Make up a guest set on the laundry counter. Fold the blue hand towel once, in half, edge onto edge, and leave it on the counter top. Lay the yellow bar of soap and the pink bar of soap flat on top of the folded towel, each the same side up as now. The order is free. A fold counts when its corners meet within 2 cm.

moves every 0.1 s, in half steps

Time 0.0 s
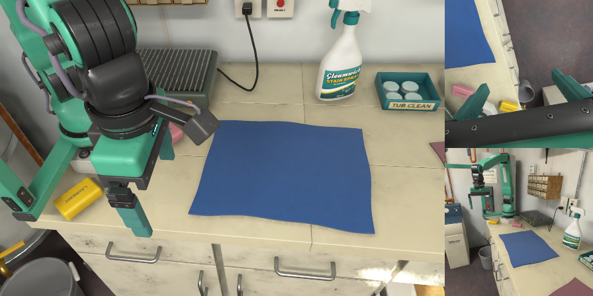C548 R473589314500600500487500401110

R500500500500500500460
R501506505500490500460
R502516515500476500460
R504530528500458500460
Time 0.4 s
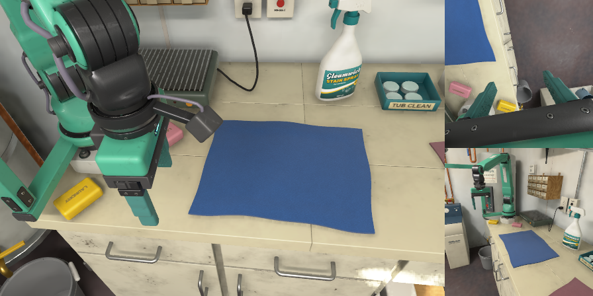C548 R473590314500600500493500400082

R505540538500444500473
R505548545500432500500
R506550548500426500500
R506554551500422500500
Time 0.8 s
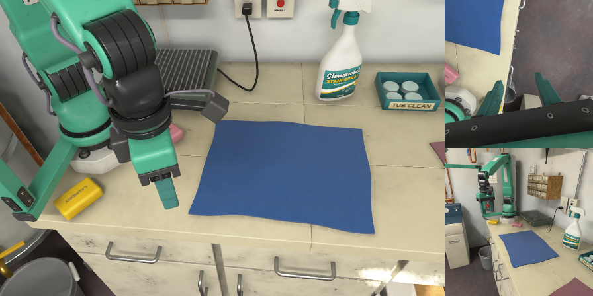C548 R474599322500600500534500406055

R506554551500422500500
R506556551500422500500
R506558551500422500500
R506560551500422500500
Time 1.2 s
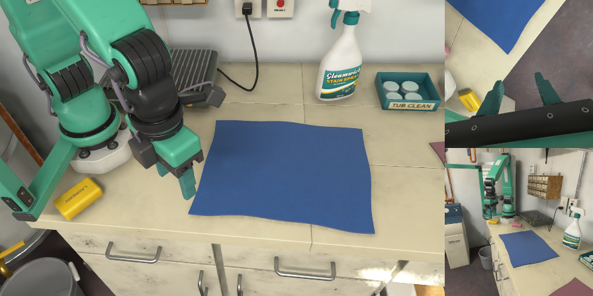C548 R475607330500600500568500427055

R506564551500422500500
R506570548500424500500
R505578545500426500500
R503578537500438500500
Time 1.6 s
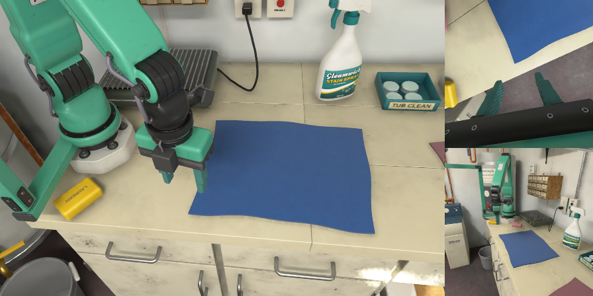C548 R476621339500600500595500469055

R502572527500456500500
R502554515500474500500
R500530507
R501512503
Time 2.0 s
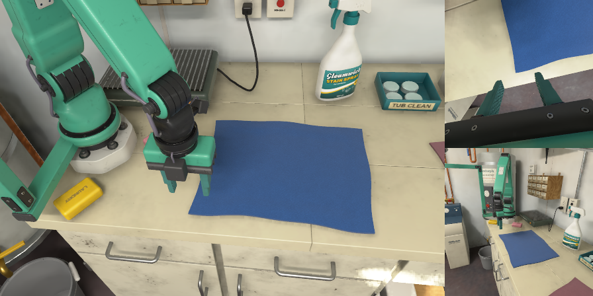C548 R476629342500600500599500485055

hold
hold
hold
R507516500500498500500
R513534501500496500500
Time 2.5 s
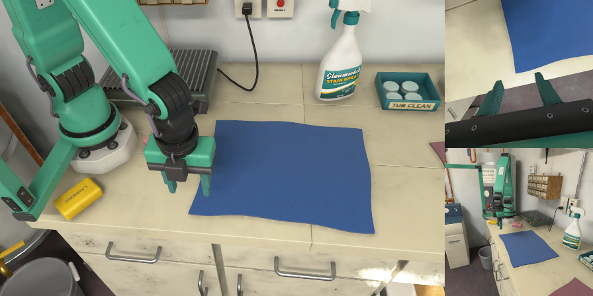C548 R476630342500600500599500485055

R518548502500494500500
R516552500
R512554500500496500500
R509554501
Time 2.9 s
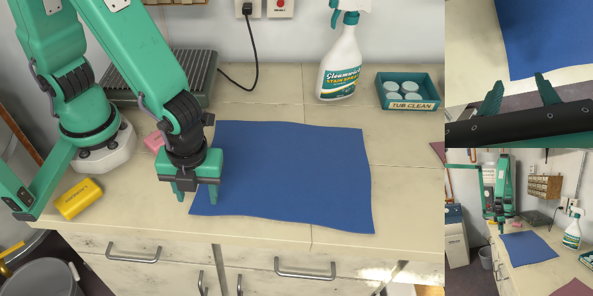C548 R479638342500600500599500488055

R504550500
R503544499
R500528500
R500514500
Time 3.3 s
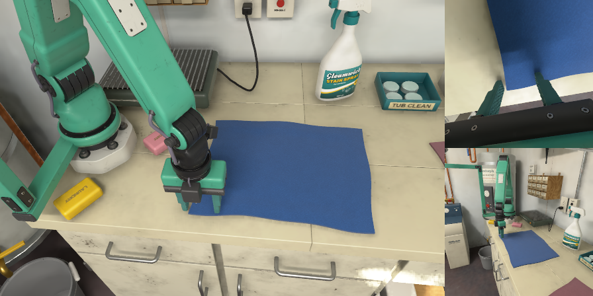C548 R480645342500600500599500488055

hold
hold
R500506500500500500494
hold
hold
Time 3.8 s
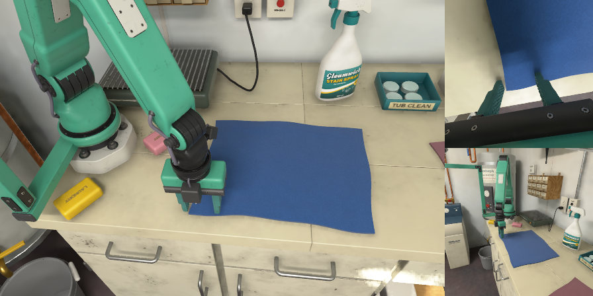C548 R480646342500600500599499488050

R499506502502500501494
hold
R496504502502500501494
hold
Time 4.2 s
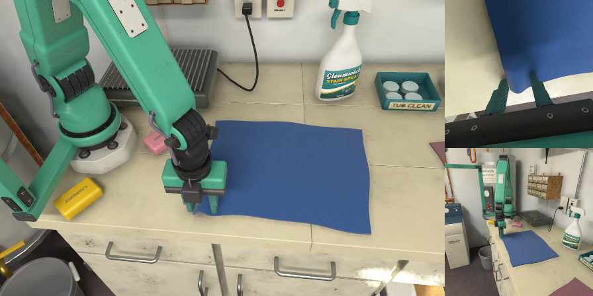C548 R480646342501600499599499488038

R496504502502500501494
hold
R496506502502500501494
hold
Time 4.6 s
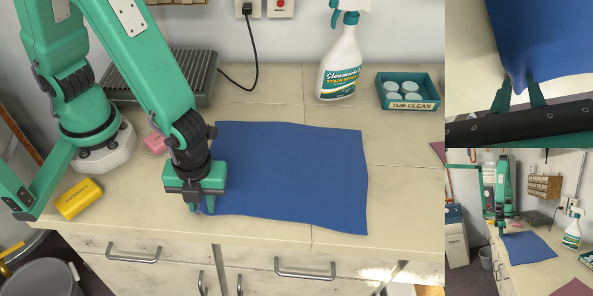C548 R480646342501600499599499488027

R496506502502500501494
hold
R496504502502500501494
hold
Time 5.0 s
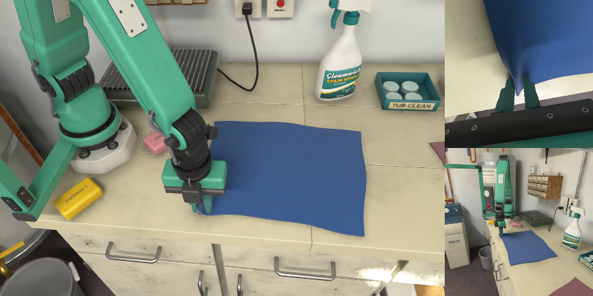C548 R480646342501600499599499488016

R496506502501500503494
hold
R496504502502500501497
hold
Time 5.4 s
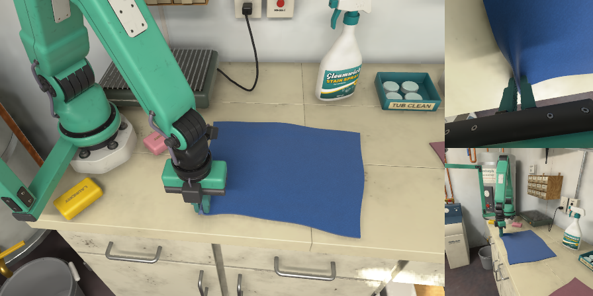C548 R480646342501600499599499488008

R496506502502500501497
hold
hold
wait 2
R502486501
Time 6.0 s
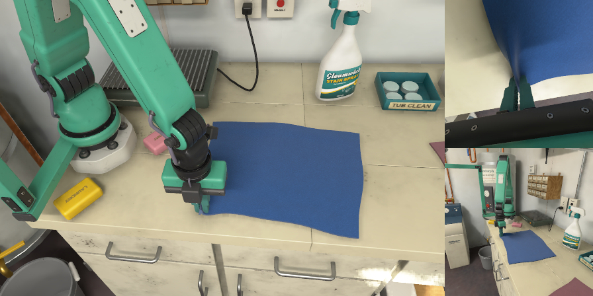C548 R480646342501600500599499488005

R510464499
R526436492
R542418488
R563414482
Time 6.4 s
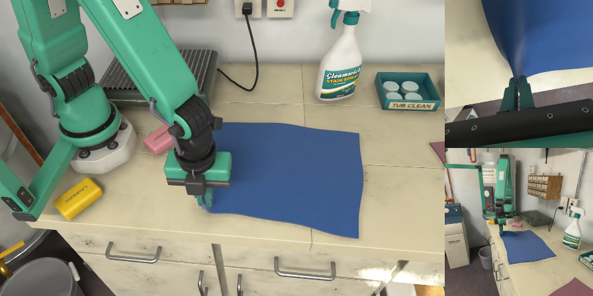C548 R483639341500600500599500488005

R578422480500502500500
R595434476
R603448474
R611462472500502500500
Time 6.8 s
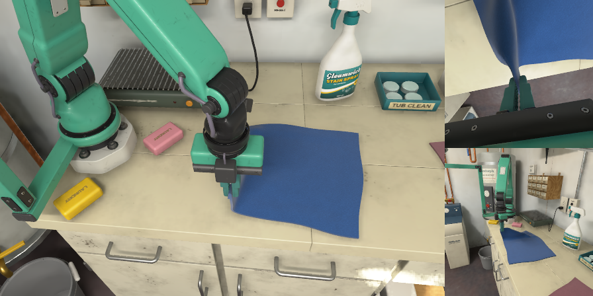C548 R498625337500600500599500488005

R614476471
R617492470500504500500
R615506472
R613522473
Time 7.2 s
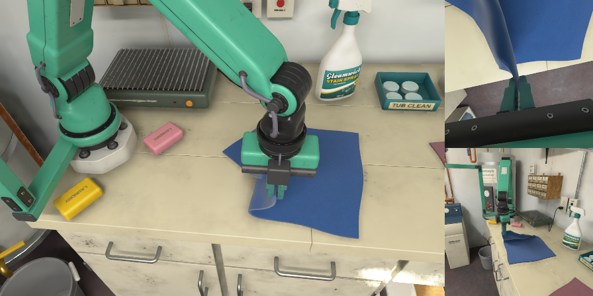C548 R518623333499600500599501486005

R608534472
R595542476498502499500
R575544480
R548532487
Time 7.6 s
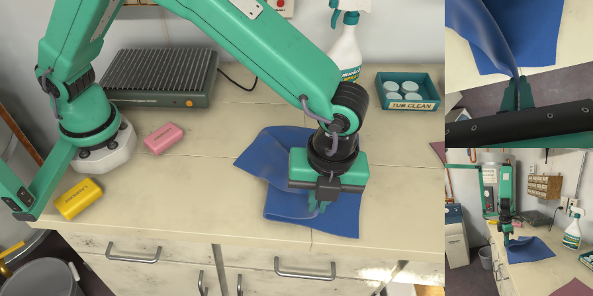C548 R534629329499600500599501485005

R523518493
hold
hold
hold
hold
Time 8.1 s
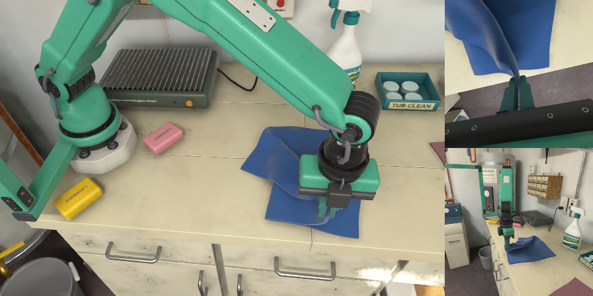C548 R537631328500600500599500485005

R508514498
R518530494500502500500
R523546493
R522552495
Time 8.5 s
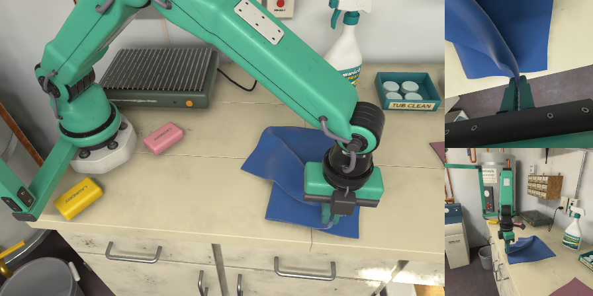C548 R540636327500600500599500484005

R516550496
R511542497
R505526499
R503514499
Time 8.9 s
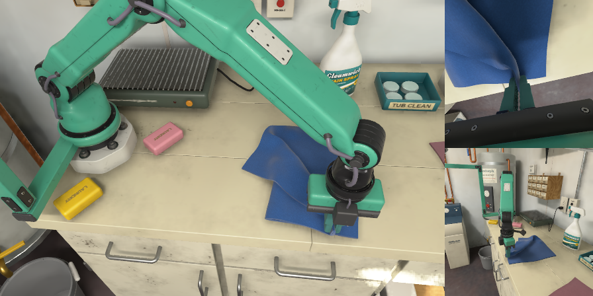C548 R542643327500600500599500484005

hold
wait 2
R500500500500500500528
hold
hold
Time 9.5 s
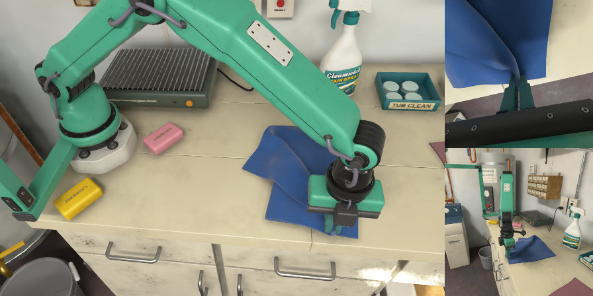C548 R542643327500600500599500485011

hold
hold
hold
R503500499
R516498496
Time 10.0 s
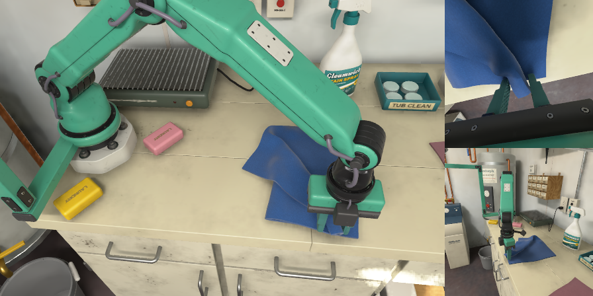C548 R542643327500600500599500484033

R536496494
R559494492
R572492490
R570478489
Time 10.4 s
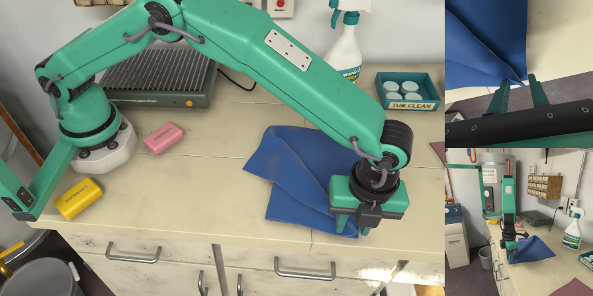C548 R552642325500600500599500484033

R557458491
R531438495
R502428501
R469430509500498500500
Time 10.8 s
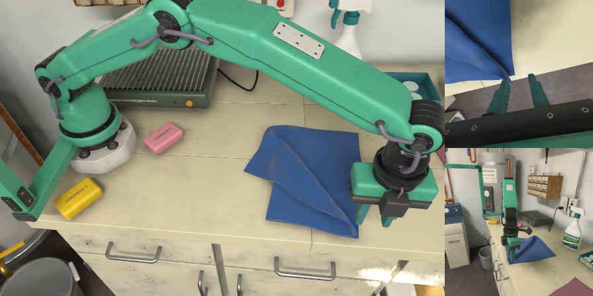C548 R556632325500600500599500485033

R442442518500492500500
R422458536500480500500
R410472555500466500500
R405488571500454500500
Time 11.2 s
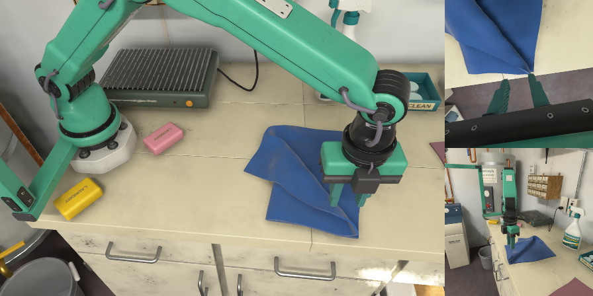C548 R545625330500600500600500494033

R404498580500446500500
R405506583502440501500
R404508584501438503500
R404508584501438503500
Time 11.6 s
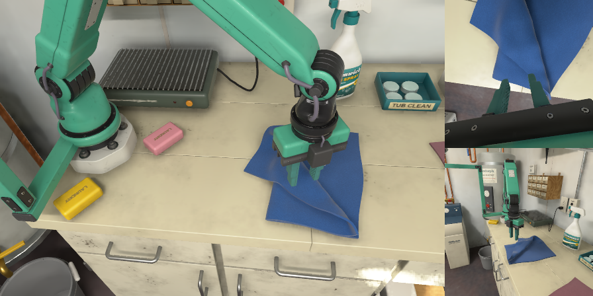C548 R527626345500600500595500532033

R406508585500436500500
R407508584500436500500
R408508582500434500500
R412508580501436503500
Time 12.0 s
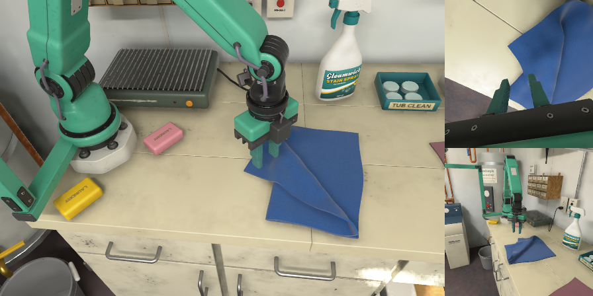C548 R511627359501600500576500565033

R417508574501440503500
R429506562499450502500
R445504548500460500500
R465502530500474500500
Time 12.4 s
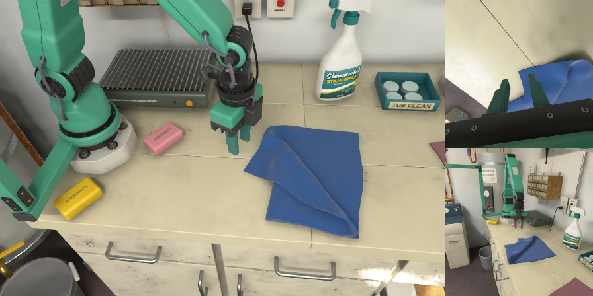C548 R500628369500600500554500584033

hold
hold
hold
hold
R514514499500500500522
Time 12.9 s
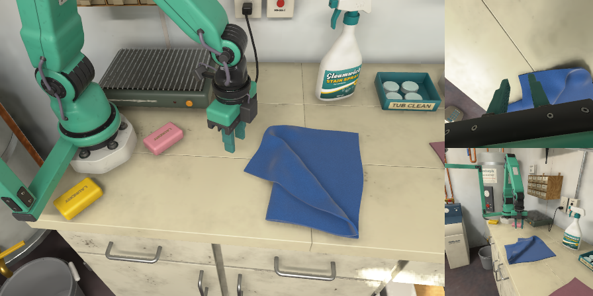C548 R498628370500600500551500586033

R526526500
R536536499
R538538500
R536540499
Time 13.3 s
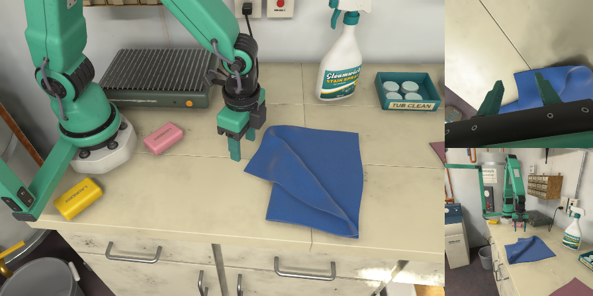C548 R503632370500600500551500586055

R532544498
R524548498
R516550500
R509548501
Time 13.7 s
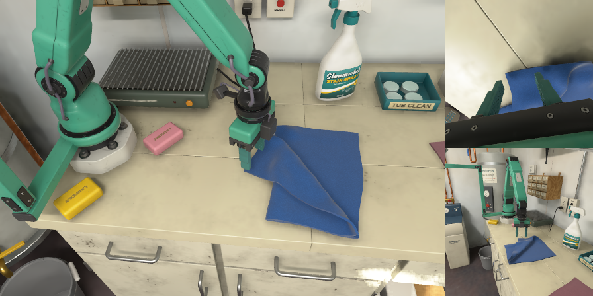C548 R508641370500600500551500586055

R504542500
R503528499
hold
R500506500
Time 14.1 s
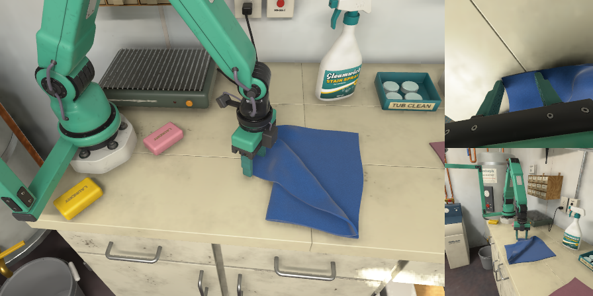C548 R509646370500600500551500586055

hold
hold
R500506500500500500494
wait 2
R498506499500500500494
R498506499500500500494
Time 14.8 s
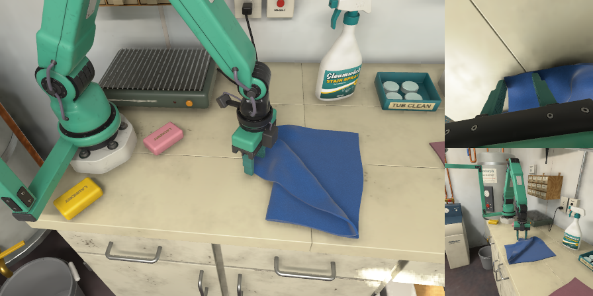C548 R509646370501600500551500586046

R498506499501500503494
R497506501501500503494
R497506501501500503494
R497506501500500500494
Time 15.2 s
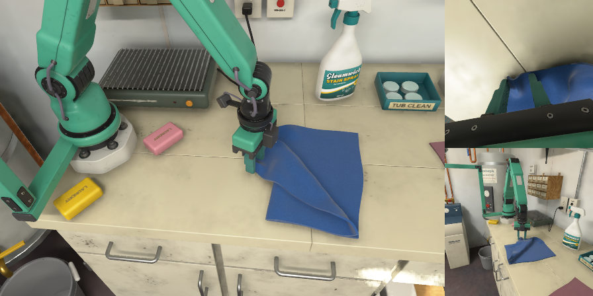C548 R509646370500600500551500586035

R496506500500500500494
R496506500500500500494
R496506500500500500494
R497506501501500503494
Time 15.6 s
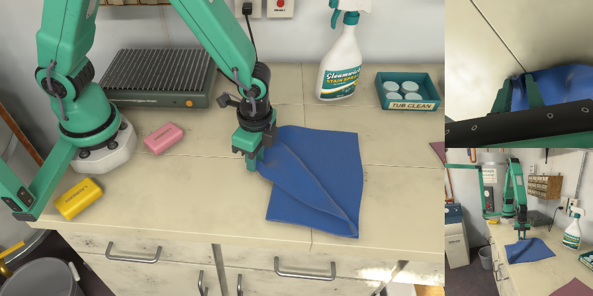C548 R509646370501600500551500586024

R497506501501500503494
R497506501501500503494
R498506499500500500494
hold
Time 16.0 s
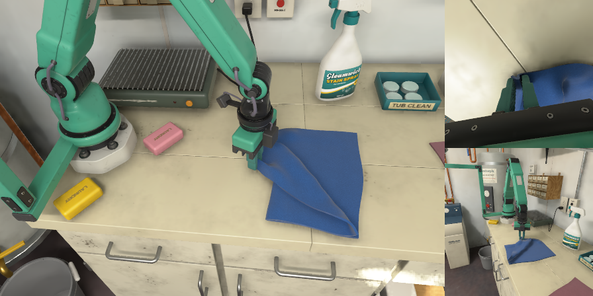C548 R509646370500600500551500586013

R498506499500500500496
hold
R497506501500500500497
hold
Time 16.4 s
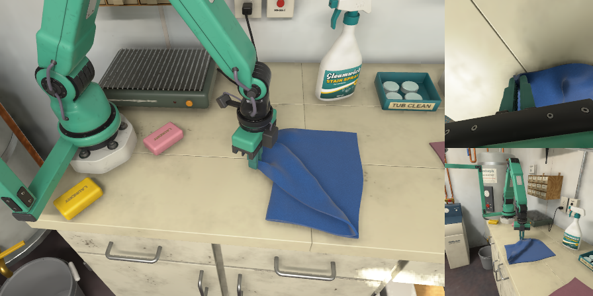C548 R509646370500600500551500586006

R497506501499500502497
hold
hold
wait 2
R505488503500504500504
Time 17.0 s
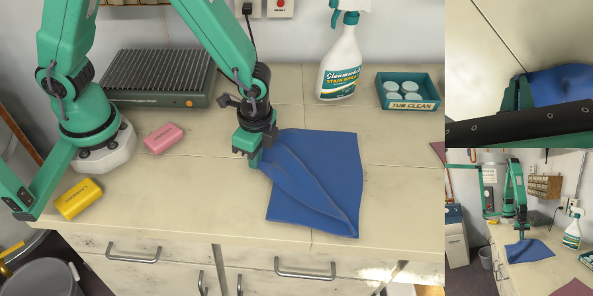C548 R509646370500600500551500586005

R513468506500510500500
R529448511500518500500
R540440515500528500500
R554444519500534500500
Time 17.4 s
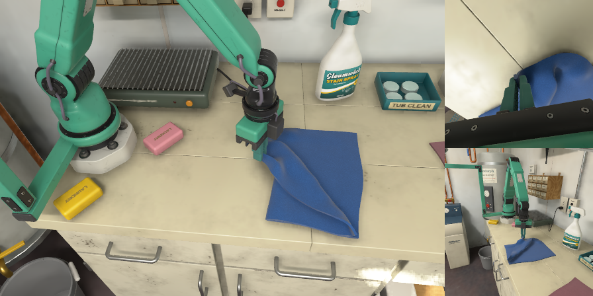C548 R513639371501600500558500581005

R559454522500540500500
R561464523500542500500
R563472524500544500500
R564478522500544500500
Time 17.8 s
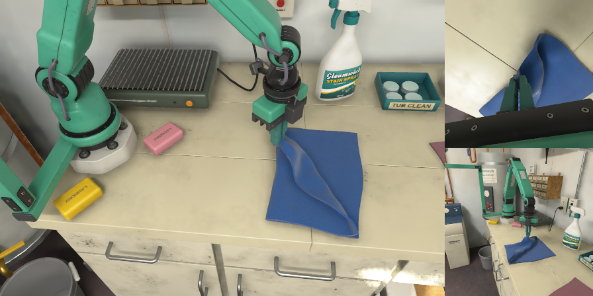C548 R523632375500600500576500565005

R564484522500544500500
R563490524500542500500
R563494524500542500500
R564498525500542500500
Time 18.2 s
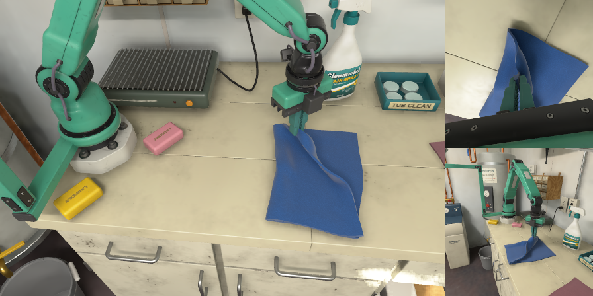C548 R534630379500600500590500544005

R565502524500544500500
R564506522500544500500
R563510524500542500500
R561516523500542500500
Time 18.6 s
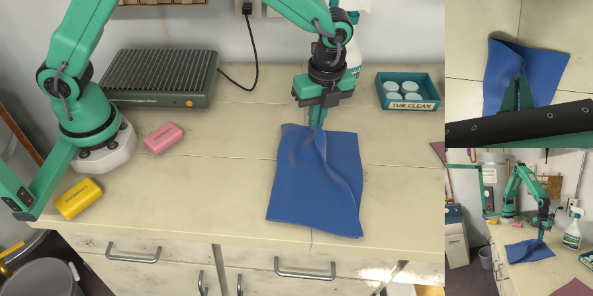C548 R544631384500600500598500520005

R559522522500540500500
R553524521501536498500
R545524518501530498500
R530516512499520497500
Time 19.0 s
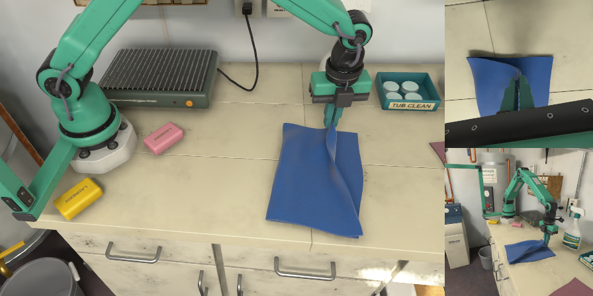C548 R553634387499600500600501501005

hold
R504502500500504500500
hold
hold
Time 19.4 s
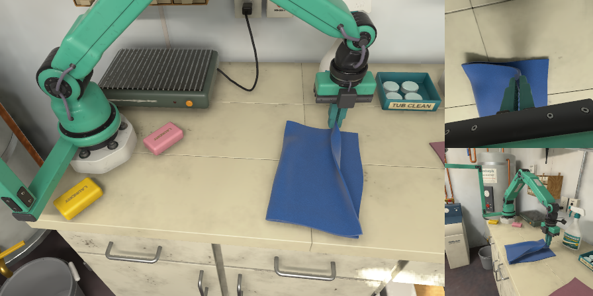C548 R555635388500600500600500494005

R500500500
R506506501500504500500
R518520502500512500500
R527534502500516500500
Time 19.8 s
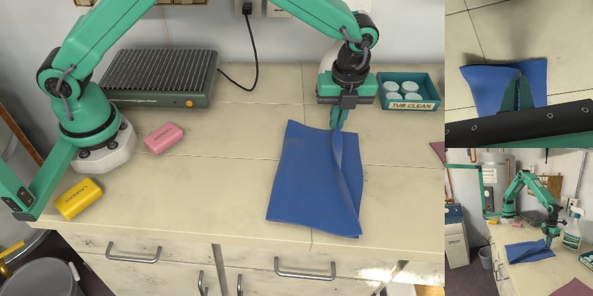C548 R557636388500600500600500492005

R526544504500514500500
R520540503501510498500
hold
hold
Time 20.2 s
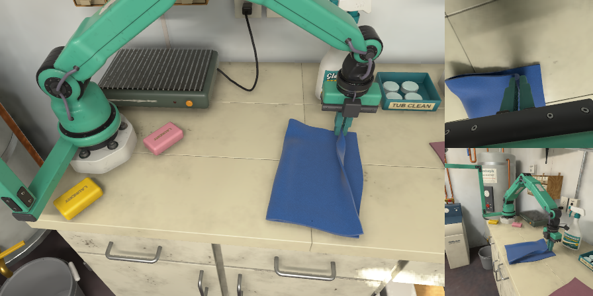C548 R560642388500600500599500485005

R500506500500502500500
hold
hold
R497504501500500500528
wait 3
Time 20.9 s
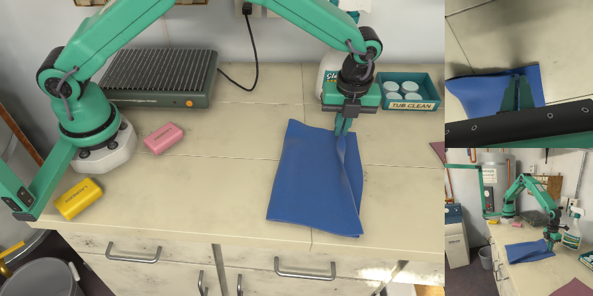C548 R560643388500600500599500484011

hold
hold
R503500499
R515498498
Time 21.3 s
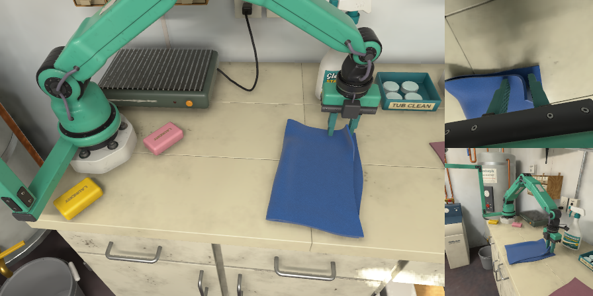C548 R560643388500600500599500484033

R534496495
R556494489
R571492487
R571478487
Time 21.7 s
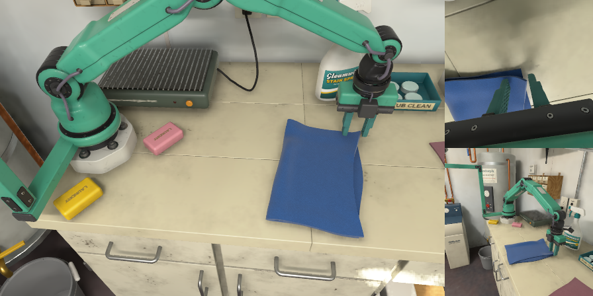C548 R568642387500600500599500484033

R560460490
R535440493
R510430499
R497444501
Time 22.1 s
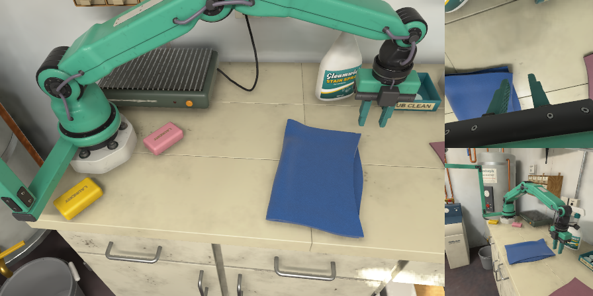C548 R575632386500600500599500484033

R495468501
hold
hold
hold
R477512500500508500522
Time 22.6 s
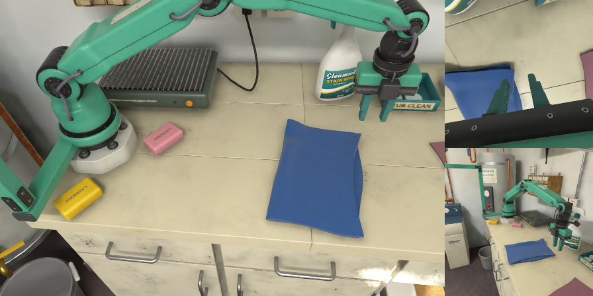C548 R575630386500600500599500484033

R456526499500514500500
R452552499500516500500
R463570499500512500500
R479572499
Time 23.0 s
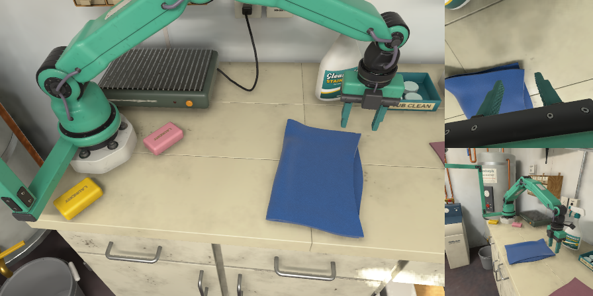C548 R569635386500600500597500477055

R491558499
R498536499
hold
R500504500
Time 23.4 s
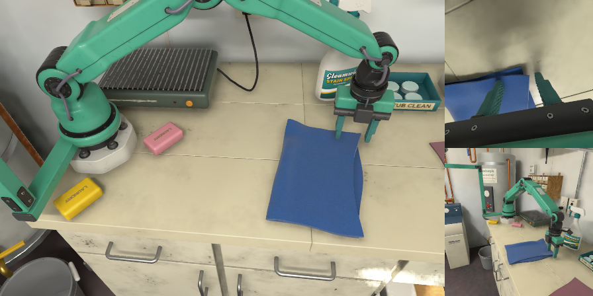C548 R567644386500600500597500476055

R500502500
hold
hold
R500502500500500500494
hold
